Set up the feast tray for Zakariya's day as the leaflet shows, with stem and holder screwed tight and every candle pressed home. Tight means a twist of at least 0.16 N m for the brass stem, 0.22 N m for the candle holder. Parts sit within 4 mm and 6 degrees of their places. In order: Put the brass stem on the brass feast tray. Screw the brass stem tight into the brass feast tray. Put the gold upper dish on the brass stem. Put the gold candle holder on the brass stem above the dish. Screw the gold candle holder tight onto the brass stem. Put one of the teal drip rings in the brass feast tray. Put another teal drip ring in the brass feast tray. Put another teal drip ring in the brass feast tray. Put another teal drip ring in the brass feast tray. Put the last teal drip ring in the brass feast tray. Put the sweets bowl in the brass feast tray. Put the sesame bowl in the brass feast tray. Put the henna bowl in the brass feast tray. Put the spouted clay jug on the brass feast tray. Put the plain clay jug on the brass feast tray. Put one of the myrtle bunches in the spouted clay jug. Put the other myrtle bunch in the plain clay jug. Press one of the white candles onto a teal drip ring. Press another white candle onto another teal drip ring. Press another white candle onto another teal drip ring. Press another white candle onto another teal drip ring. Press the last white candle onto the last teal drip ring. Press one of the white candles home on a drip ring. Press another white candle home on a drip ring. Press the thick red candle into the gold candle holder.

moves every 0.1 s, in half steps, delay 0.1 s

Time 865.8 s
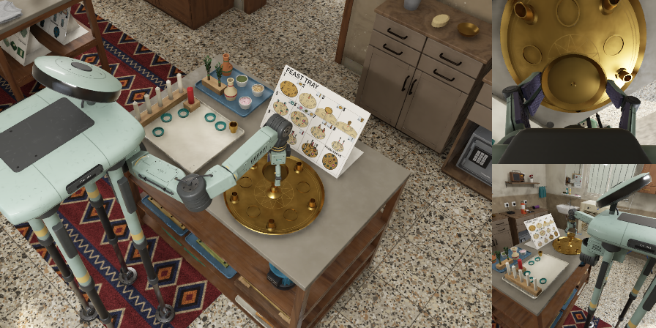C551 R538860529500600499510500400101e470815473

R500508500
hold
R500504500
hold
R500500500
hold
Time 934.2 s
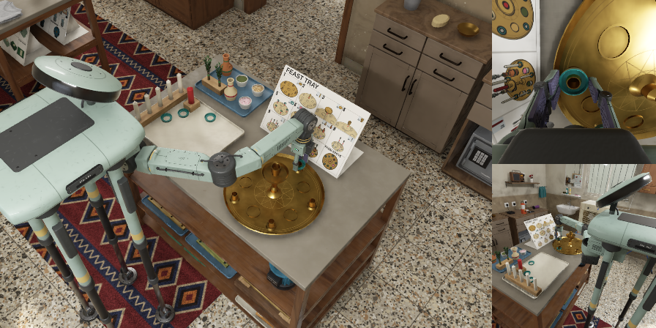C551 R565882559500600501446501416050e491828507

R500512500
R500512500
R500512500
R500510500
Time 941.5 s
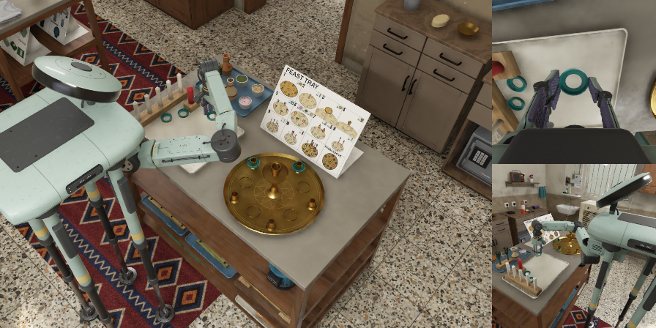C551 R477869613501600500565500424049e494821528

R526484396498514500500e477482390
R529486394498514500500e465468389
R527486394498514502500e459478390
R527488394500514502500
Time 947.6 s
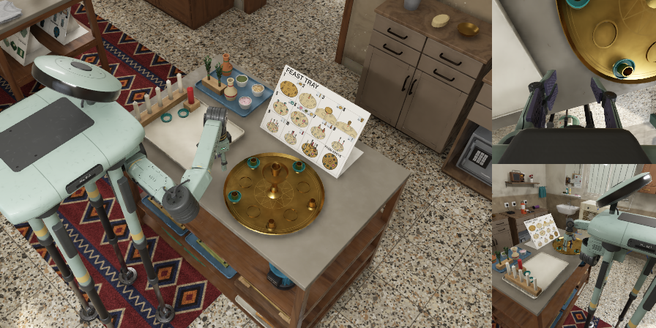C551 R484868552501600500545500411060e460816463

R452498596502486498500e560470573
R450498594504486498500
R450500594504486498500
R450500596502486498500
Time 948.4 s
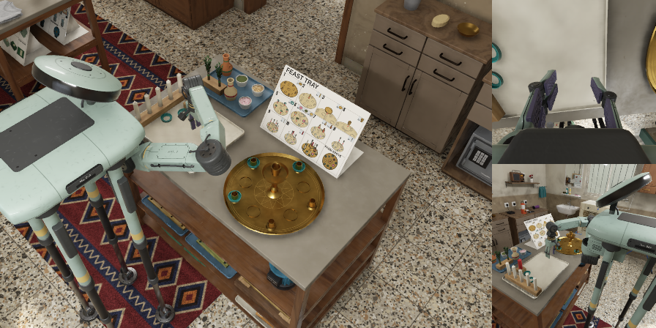C551 R463867593504600503563500422060e484805502

R452506596502486500500e530520621
R454508595502486498500e521520618
R452512594504486498500e509514615
R452514592504486498500e497504608
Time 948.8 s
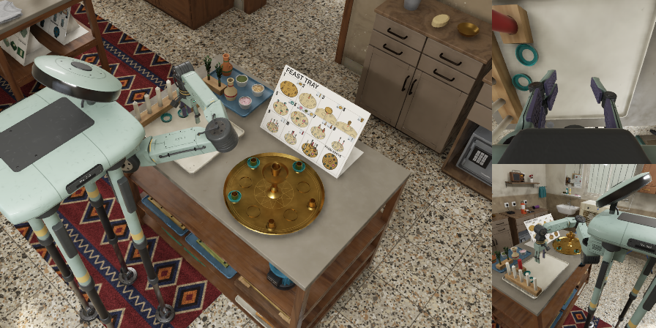C551 R453869614505600504571500429060e490807528

R452520592502486500500
R457528587502488500500
R464536571502492500500
R478542548502496500500
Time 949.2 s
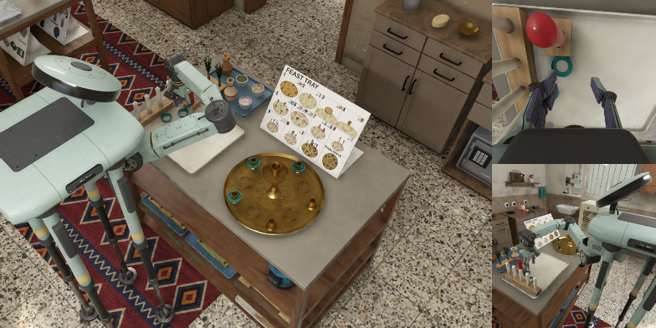C551 R443874633504600505577500436060e489809551

R488544527
R497536512
R500524504
R502510500
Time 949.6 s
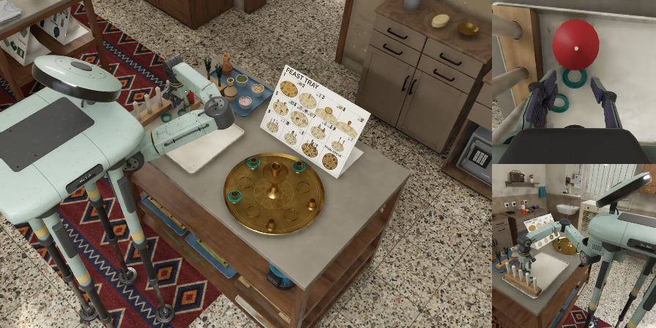C551 R441882639504600506578500437060e487813560

R502504498
hold
hold
hold
R500510498
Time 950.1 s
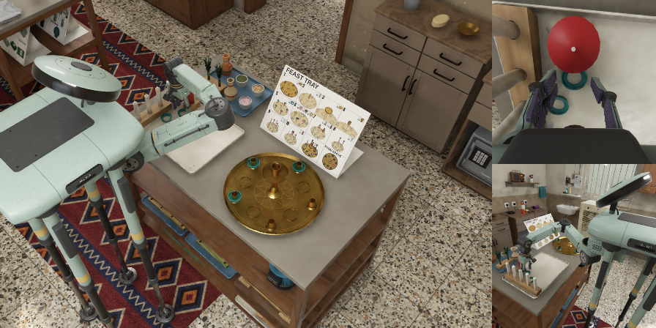C551 R441883639504600506578500437060e488814560

R502522498
R502524500
R500518500
R500510500
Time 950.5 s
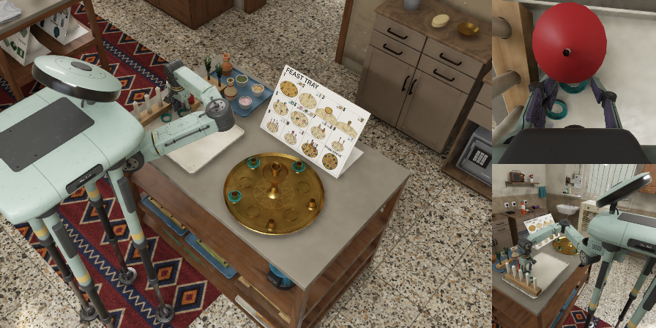C551 R441887638504600506578500437060e488815560

hold
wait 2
R500500500500500500481
hold
hold
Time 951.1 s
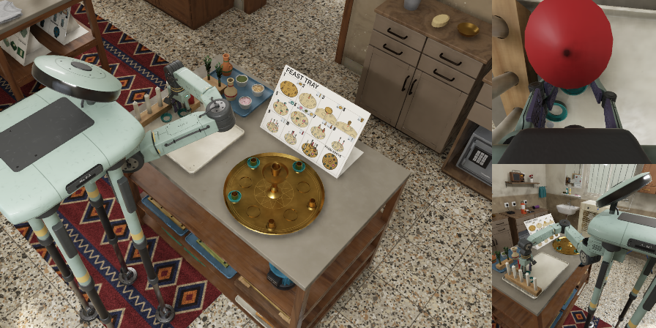C551 R441888638504600506578500437060e488816560

hold
hold
hold
hold
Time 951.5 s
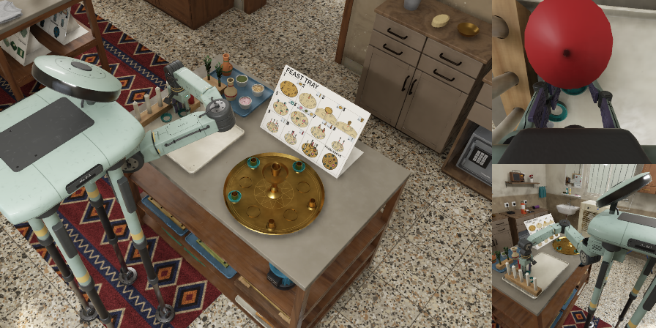C551 R441888638504600506578500437050e488816560

hold
R500490500
R500470500
R500446498
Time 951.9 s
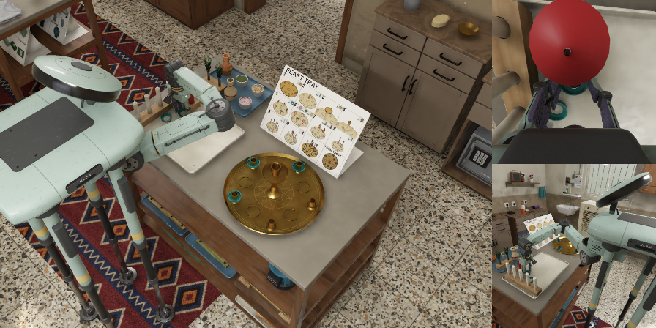C551 R441886638504600506578500437050e488816560

R502428498
R515424485498504500500
R537430467498510500500
R558442447500516500500
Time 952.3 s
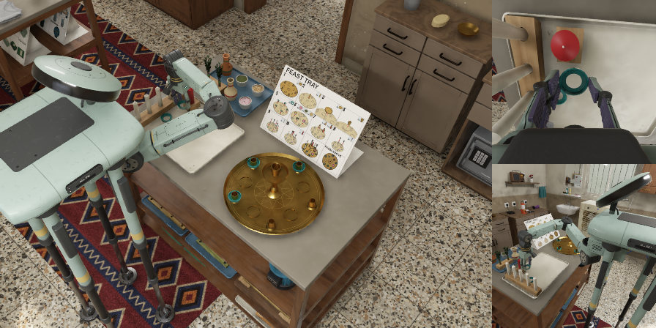C551 R443872636504600506576500435050e487809557

R569452435500520500500
R576460430498520500500
R578466428498522500500
R578470428498522500500
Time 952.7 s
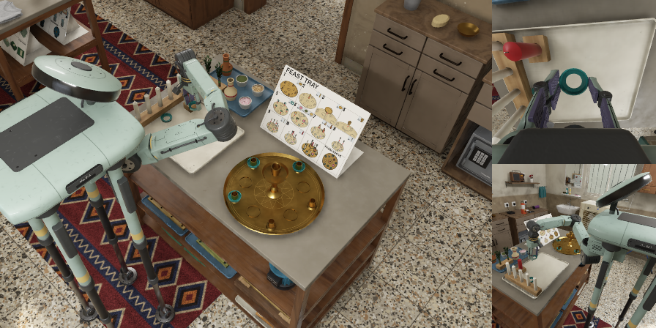C551 R458861622505600505566501425050e489805538

R580472424498522500500
R580472426498522500500
R580474426498522500500
R578474426500522498500
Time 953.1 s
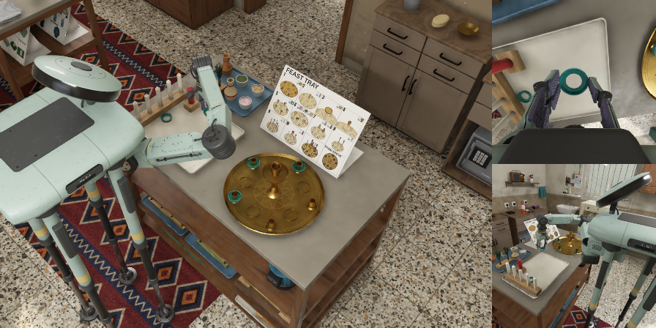C551 R475855606506600504553501415050e488804518

R580476424500522498500
R582476426498524500500
R580478426498522500500
R578478428498522500500e474494446
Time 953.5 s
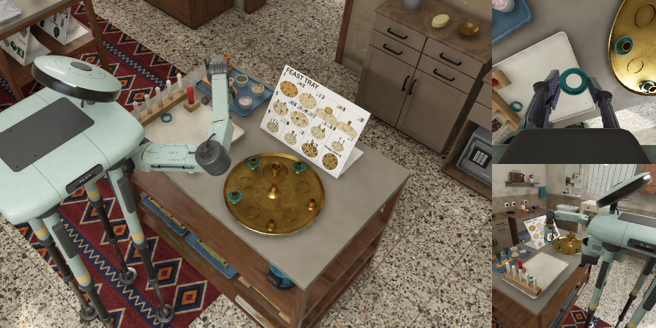C551 R493850590506600503538501408050e484805501

R580478424498522498500
R580478426500522498500
R582480426500522500500
R580482426498522500500
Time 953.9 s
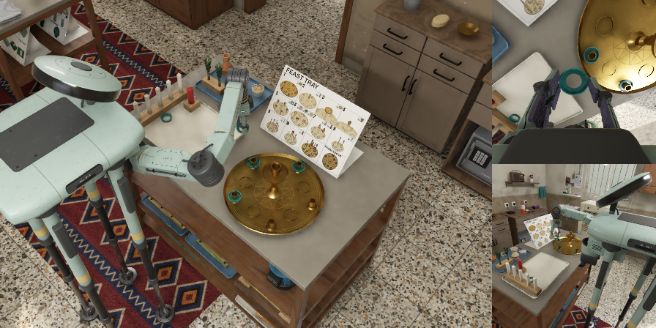C551 R510845574507600502522501403050e479805490

R580484426498524498500
R580484426498524498500
R582486424500524498500
R582488424500522498500
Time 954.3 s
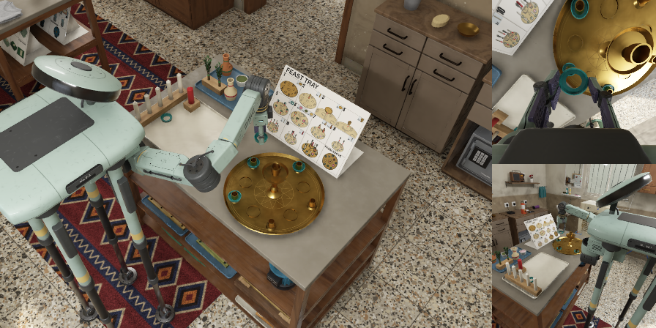C551 R527841558507600501505500400050e476806485

R580492424498522500500
R580496424498522500500
R582500426498522498500
R582506426498522498500
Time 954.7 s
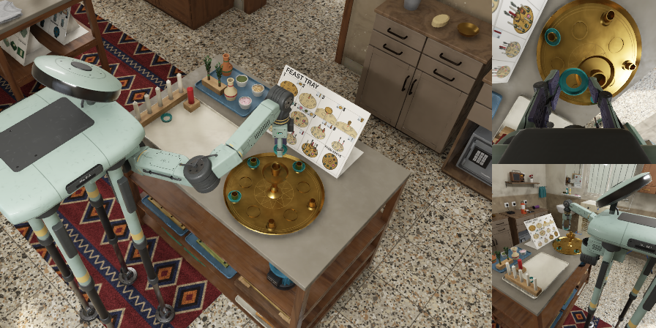C551 R545840541506600500488500401050e476806485

R580514426498522498500
R580526428498522498500
R576538430500522498500
R569556439498518496500
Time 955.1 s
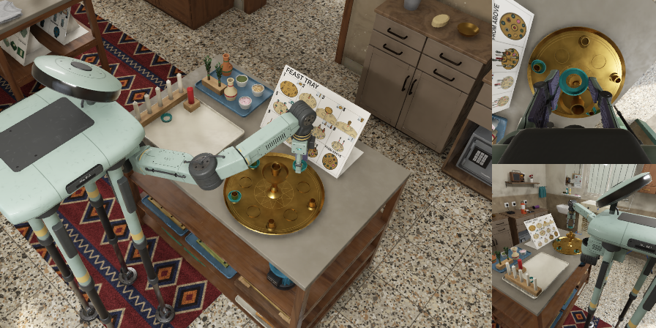C551 R562844525505600498472500404050e479808489

R558574451498512496500
R543588463498506498500
R530598476
R517594489
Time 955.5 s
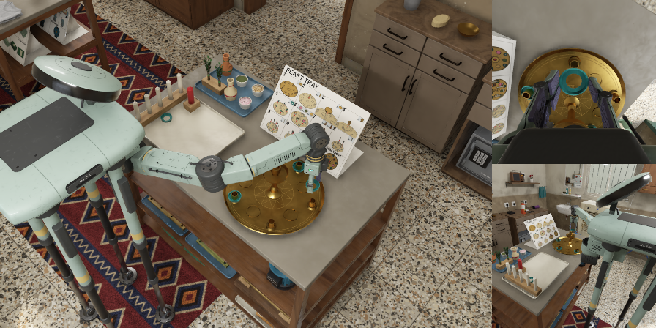C551 R573860514506600498464500407050e483815492

R506578498
R502558500
R500538502
R500522502
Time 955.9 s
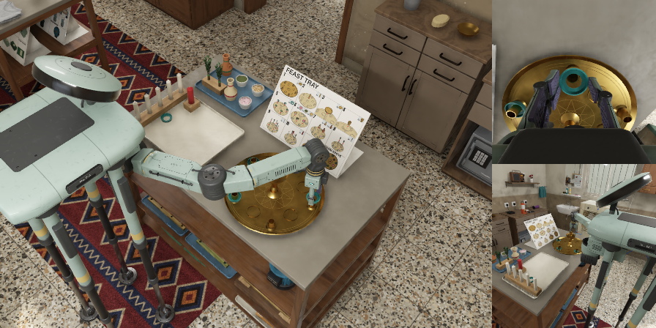C551 R574875513507600497464500407050e484824490

R500510502
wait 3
R500500500
R502502500
R502506500
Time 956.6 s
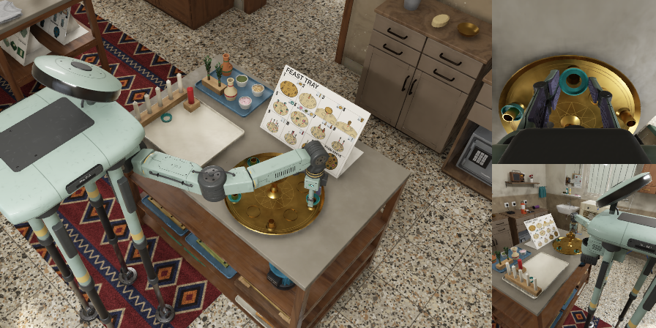C551 R574877513507600497465500406050e484825490

R500510500
R500512502
R500512500
R500512500
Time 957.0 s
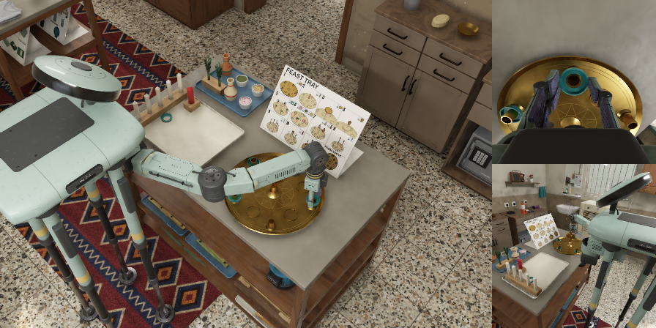C551 R574879514507600497465500406050e484826490

R500512500
R500512500
R500512500
R500512500
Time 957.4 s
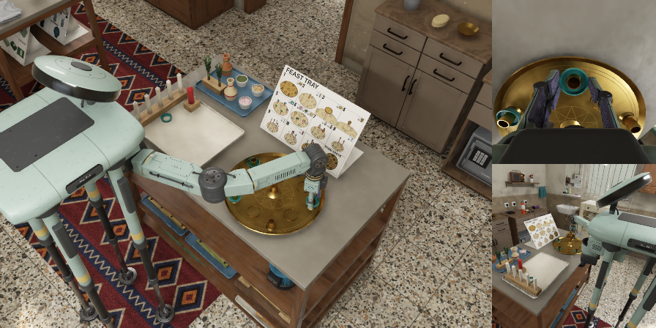C551 R574882514507600497465500406050e484827490

R500510500
R500510500
R500510500
R500510500
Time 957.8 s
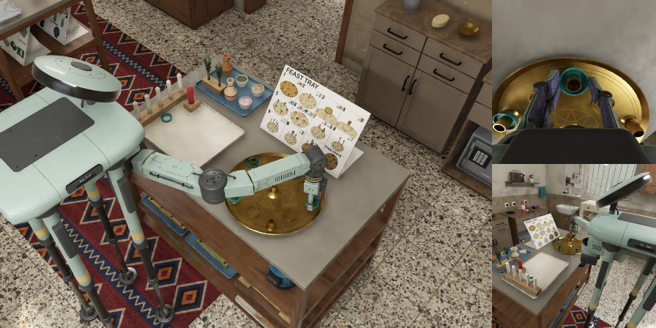C551 R574884514507600497465500406050e484829489

hold
R500500500
hold
hold
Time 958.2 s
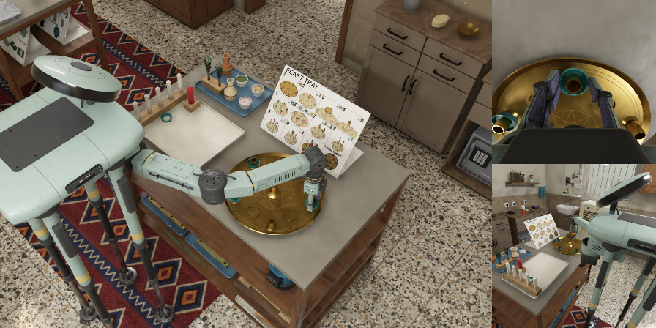C551 R574885513507600497465500406050e484829489

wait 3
R500500500500500500514
R500500500500500500510
hold
hold
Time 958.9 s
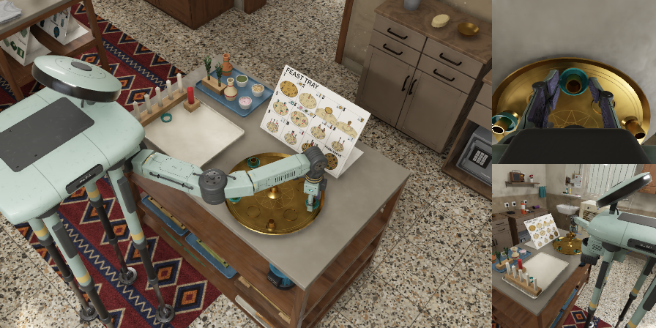C551 R574885513507600497465500406055e484829489

R500490500
R500470500
R498442504
R495416508
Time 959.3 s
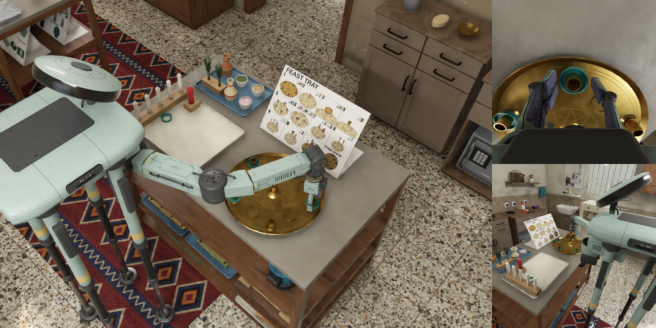C551 R574882513507600497465500406060e484828490

R490402519500502500500
R481398539
R469412556500502500500
R460426571
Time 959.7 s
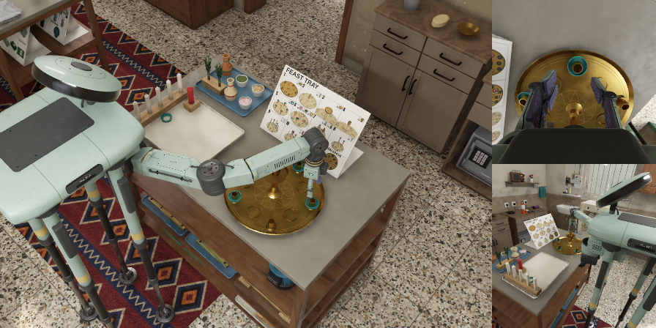C551 R572863518507600497464500407060e483818492

R452442578500504502500
R443458586500504502500
R439472589502504502500
R432482591502504502500
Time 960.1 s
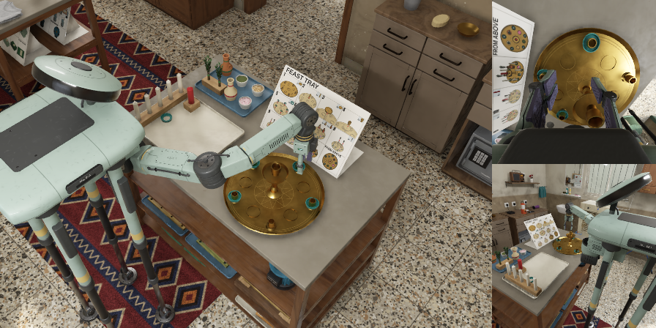C551 R562849534507600497462500408060e482810492

R431490589502506500500
R427496588
R427500584500504502500
R423504586500504502500
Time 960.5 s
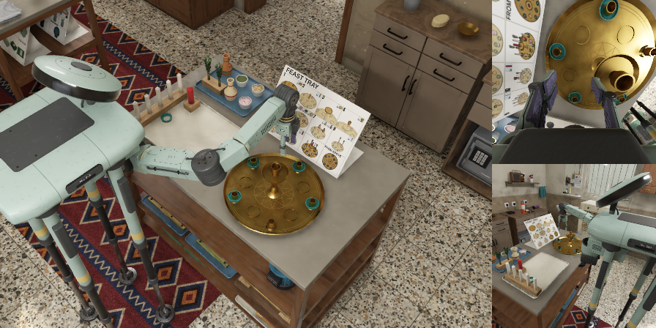C551 R547847553508600497459500409060e481807493

R421508582502504502500
R421510578502504502500
R417510578502506502500
R416512575
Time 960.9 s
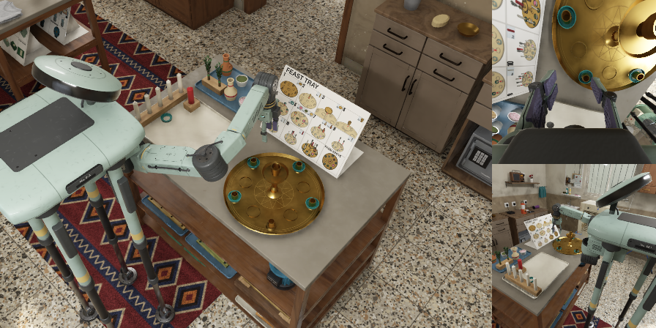C551 R531848571507600497456500410060e482805496

R416514573500504502500
R414516571500504502500
R412516569502504502500
R410516567502504500500
